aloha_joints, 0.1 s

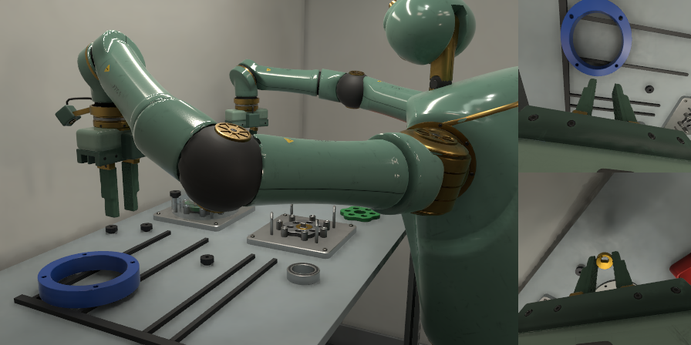R joints 121 25 -100 43 -118 116 -169, 707 -292 899, 0 0 -100, -54 -84 0, 24. L joints 122 63 -82 92 153 -142 81, 543 396 958, 0 0 -100, -8 -100 0, 27. Torso joints 147. Base. Camera 5 981 1195, 45 -86 -24, -89 -46 0
[2.137, 1.106, -1.430, 1.608, 2.667, -2.481, 1.419, 0.24, 2.110, 0.443, -1.748, 0.753, -2.053, 2.024, -2.943, 0.22, 0.147, 0.000, 0.000, 0.000]

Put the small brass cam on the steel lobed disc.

[2.136, 1.106, -1.430, 1.608, 2.667, -2.480, 1.418, 0.24, 2.119, 0.525, -1.670, 1.013, -2.116, 2.070, -2.721, 0.00, 0.147, 0.000, 0.000, 0.000]
